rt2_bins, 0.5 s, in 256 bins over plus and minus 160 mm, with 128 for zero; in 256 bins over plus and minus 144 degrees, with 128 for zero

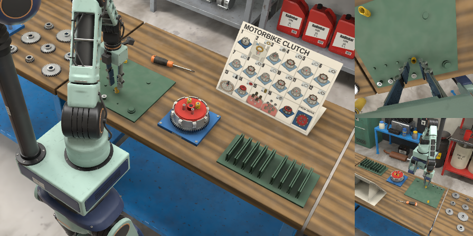R 426 229 944, 0 0 -100, 1 -100 0, 31. Base. Camera -550 -662 2113, 59 36 -72, 56 -83 5

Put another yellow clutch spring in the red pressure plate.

0 129 128 114 128 128 128 197 128 128 128
